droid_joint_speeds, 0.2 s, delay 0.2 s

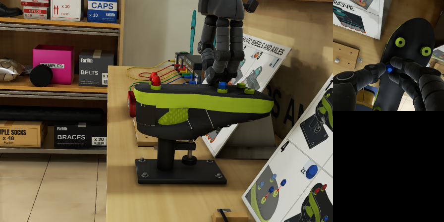R joints 155 18 -136 103 -58 54 -120, 697 -108 210, 0 0 -100, 26 -96 0, 7, tips 0 -17 177, 15 13 179, -15 12 179. Torso joints 325. Base. Camera 473 -968 359, 14 96 -26, 99 -13 7

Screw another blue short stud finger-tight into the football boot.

[-0.13, 0.11, 0.24, -0.03, -0.29, -0.12, 1.72, 1.00, 0.000, 0.000, 0.000, 0.000, 0.000, 0.000, 0.000, 0.000, 0.000, -0.005, 0.000, 0.000, 0.00]
